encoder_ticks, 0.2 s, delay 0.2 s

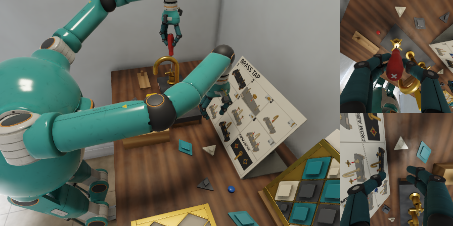R joints 112 33 -69 50 90 -97 -139, 632 -77 149, 0 0 -100, -100 -1 0, 44, tips 0 -31 146, 12 30 147, -12 30 147. L joints 131 73 -91 76 -68 100 -21, 552 310 283, 0 0 -100, 62 -78 0, 18, tips 0 17 145, 12 -18 146, -12 -17 146. Torso joints 425. Base. Camera 342 -656 692, 15 74 -65, 98 -21 -2
3327,2418,1263,2617,3073,939,470,44,0,-31,146,12,30,147,-12,30,147,3534,2879,1008,2907,1276,3190,1808,18,0,17,145,12,-18,146,-12,-17,146,425,0,0,2048

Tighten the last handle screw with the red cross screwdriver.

3329,2418,1264,2615,3073,938,469,44,0,-31,146,12,30,147,-12,30,147,3494,2883,1069,2918,1250,3208,1262,3,0,-8,133,12,5,135,-12,2,139,424,0,0,2048
